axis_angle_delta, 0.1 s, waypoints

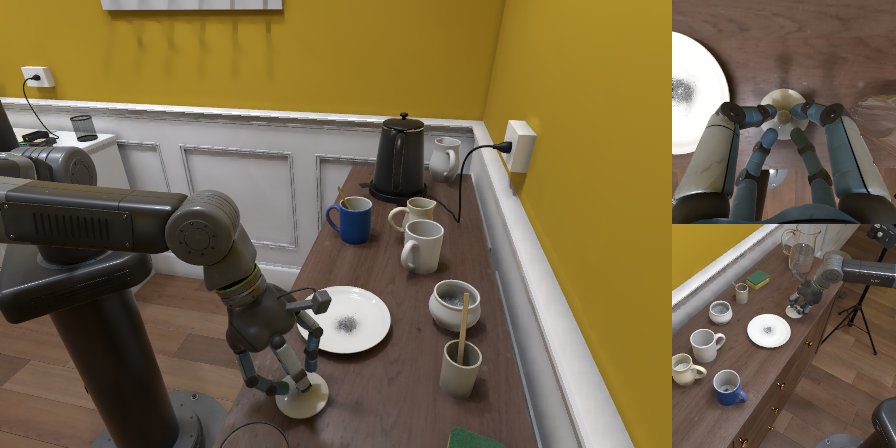R 264 -560 49, 27 -28 -92, -96 -2 -27, 29, tips 0 -23 146, 22 0 147, 0 23 147, -22 0 146. Camera 120 -894 500, 47 73 -50, 84 -54 0

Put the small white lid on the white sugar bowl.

position: 0.6 -0.5 -1.3; rotation: -0.23 -0.24 -0.94 0.3; gripper: 2.9; thumb: 0.0 0.1 0.0; index: -0.1 0.0 0.0; middle: 0.0 0.0 0.0; ring: 0.1 0.0 0.0
